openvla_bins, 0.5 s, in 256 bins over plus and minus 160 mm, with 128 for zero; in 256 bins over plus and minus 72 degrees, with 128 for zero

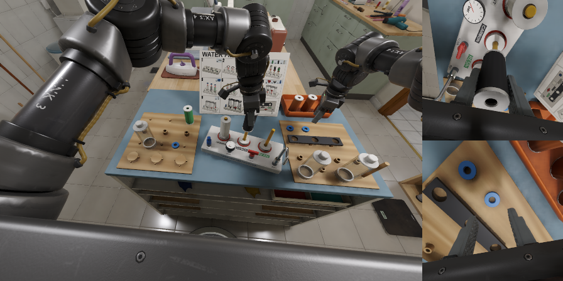R 472 -108 682, 0 59 81, 50 -70 51, 46. L 145 -83 558, 21 60 77, 8 -80 60, 40. Camera 1465, 0 -60 -80

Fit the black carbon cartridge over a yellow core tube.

128 128 128 128 128 128 107 129 143 150 128 128 128 0
